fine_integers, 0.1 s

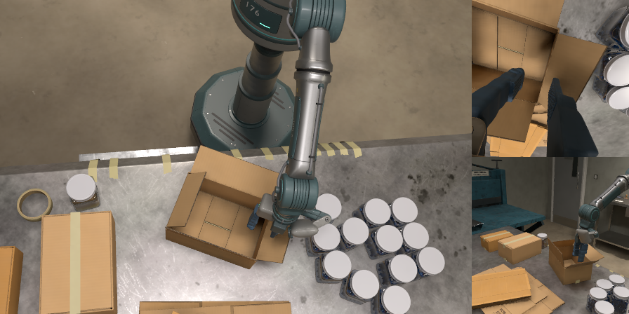R 666 422 158, 8 3 -100, -32 95 0, 45. Camera 1076 423 1408, -37 -14 -92, -61 79 12
66593,42190,15783,-4972,30146,200,4461

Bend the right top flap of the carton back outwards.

68083,37800,15878,-4981,30159,242,4462
